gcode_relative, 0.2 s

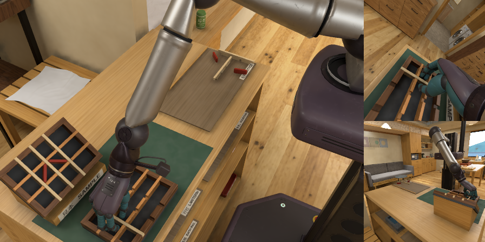R 445 412 32, -1 2 -100, 5 100 2, 19, tips 15 30 124, 24 64 125, 7 64 125, -10 40 66, -21 39 59. Base. Camera 120 689 810, 32 -61 -73, -88 -47 0

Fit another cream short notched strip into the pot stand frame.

G91 G1 X-0.1 Y0.4 Z4.9 A0.0 B0.0 C0.0 S18.9
